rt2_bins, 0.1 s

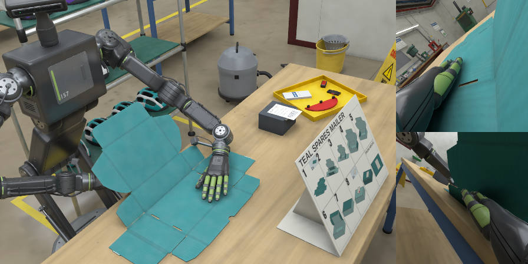R 376 -58 843, 30 55 -78, 56 56 61, 29, tips 56 104 74, 27 143 97, 4 153 102, -18 145 97, -40 122 87. L 621 89 800, 17 -36 -92, -39 83 -40, 30, tips 56 -104 74, 27 -143 97, 4 -154 102, -18 -145 97, -40 -123 85. Base. Camera 1268 -746 1768, -53 64 -55, 80 60 -7

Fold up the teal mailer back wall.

0 128 128 128 128 128 128 177 128 128 128 128 128 128 128 128 128 128 128 128 128 128 128 128 128 128 128 128 128 184 128 128 128 128 128 128 128 127 127 128 128 128 128 128 128 128 128 128
